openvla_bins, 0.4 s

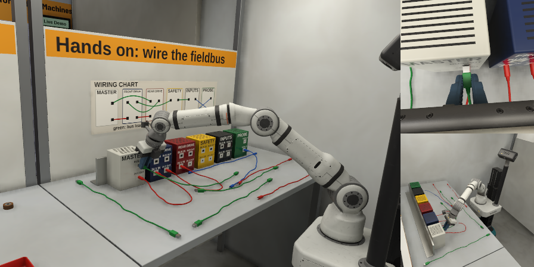R -231 129 1261, -40 77 50, 68 -12 72, 14. Base. Camera 510, 6 -98 -21

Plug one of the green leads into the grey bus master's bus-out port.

120 125 135 128 128 128 0 128 128 128
